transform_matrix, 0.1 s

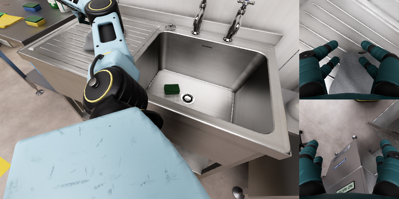R 418 -242 1033, 0 0 -100, 0 100 0, 112, tips 19 -66 131, 19 66 131, -19 66 131, -19 -66 131. L 53 922 978, 36 61 -70, 93 -28 23, 42, tips 19 30 131, 19 -28 131, -19 -28 131, -19 29 131. Camera 76 71 1298, 20 56 -80, 94 -34 0
right matrix: -1.000 0.000 -0.002 0.418 0.000 1.000 -0.001 -0.242 0.002 -0.001 -1.000 1.033; gripper: 0.112; thumb: 0.019 -0.066 0.131; index: 0.019 0.066 0.131; middle: -0.019 0.066 0.131; ring: -0.019 -0.066 0.131
left matrix: 0.052 0.933 0.357 0.053 0.740 -0.276 0.613 0.922 0.670 0.233 -0.705 0.978; gripper: 0.042; thumb: 0.019 0.030 0.131; index: 0.019 -0.028 0.131; middle: -0.019 -0.028 0.131; ring: -0.019 0.029 0.131

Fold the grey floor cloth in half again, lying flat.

right matrix: -1.000 0.000 -0.002 0.418 0.000 1.000 0.000 -0.242 0.002 0.000 -1.000 1.033
left matrix: 0.048 0.930 0.365 0.050 0.736 -0.280 0.616 0.928 0.675 0.240 -0.698 0.961; gripper: 0.028; thumb: 0.019 0.022 0.130; index: 0.019 -0.018 0.129; middle: -0.019 -0.018 0.129; ring: -0.019 0.019 0.129
